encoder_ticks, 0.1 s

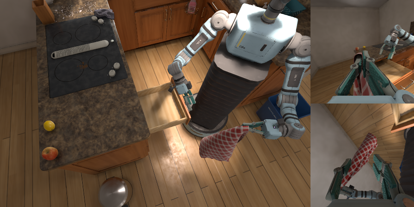R joints 25 25 107 67 -96 -83, 451 -170 1086, 33 65 -68, -86 -10 -50, 60. L joints 28 20 90 98 -71 111, 505 108 1195, 38 -92 -1, -91 -38 -15, 2. Torso joints 472. Camera 923 -159 1970, -39 -20 -90, -45 89 0
2328,2337,3262,2808,957,1108,60,2363,2274,3073,3168,1246,3315,2,472

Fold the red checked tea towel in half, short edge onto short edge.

2308,2353,3281,2820,986,1215,60,2373,2264,3094,3125,1286,3333,0,472
